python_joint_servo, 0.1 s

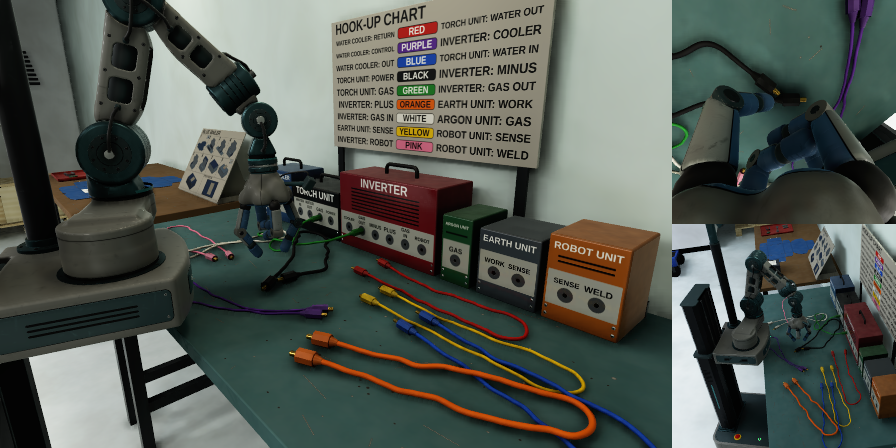R joints -83 90 7 137 5 35 165, 346 111 89, 1 -7 -100, -99 -11 0, 39, tips 0 -30 157, -13 0 126, 0 28 157, 24 0 96. Torso joints 594. Base. Camera 138 -742 391, 37 88 -28, 92 -39 -2
arm.servo_j([-1.451, 1.566, 0.131, 2.386, 0.079, 0.610, 2.872])
arm.gripper.move(0.039)
arm.move_thumb(0.000, -0.030, 0.157)
arm.move_index(-0.013, 0.000, 0.126)
arm.move_middle(0.000, 0.028, 0.157)
arm.move_ring(0.024, 0.000, 0.096)
torso.move(0.594)
base.move(0.000, 0.000, 0.000)

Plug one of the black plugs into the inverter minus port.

arm.gripper.move(0.042)
arm.move_index(-0.013, 0.000, 0.125)
arm.move_middle(0.000, 0.030, 0.157)
arm.move_ring(0.023, 0.000, 0.098)
